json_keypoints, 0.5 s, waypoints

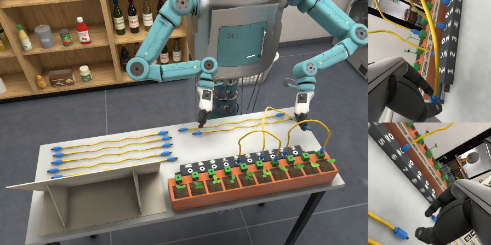R 368 -227 77, 12 -31 -94, 97 -17 18, 13, tips 15 27 124, 15 66 125, 6 44 74. L 476 170 78, 36 26 -89, -78 62 -13, 4, tips 14 -32 124, 16 -56 125, 7 -45 62. Base. Camera 1208 -446 987, -68 12 -72, 19 98 -1
{"right": {"points": [353.6, -190.0, 190.1, 352.3, -224.0, 73.8, 384.2, -229.6, 79.8], "thumb": [15.1, 27.1, 124.3], "index": [15.4, 66.3, 125.1], "middle": [6.2, 43.6, 74.1]}, "left": {"points": [433.3, 138.2, 185.1, 467.3, 177.3, 76.2, 485.7, 162.7, 79.3], "thumb": [14.3, -32.0, 123.7], "index": [16.2, -56.1, 124.9], "middle": [6.6, -45.1, 62.3]}, "base": [0.0, 0.0, 0.000]}

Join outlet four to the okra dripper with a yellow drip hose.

{"right": {"points": [353.4, -190.1, 190.0, 352.0, -224.1, 73.7, 384.0, -229.7, 79.6], "thumb": [15.4, 26.8, 124.4], "index": [15.3, 65.9, 125.1], "middle": [6.1, 43.7, 74.3]}, "left": {"points": [431.8, 153.8, 207.7, 466.2, 174.6, 94.2, 483.8, 167.1, 99.9], "thumb": [17.0, -49.1, 117.9], "index": [19.0, -40.2, 118.1], "middle": [6.6, -44.5, 62.9]}}
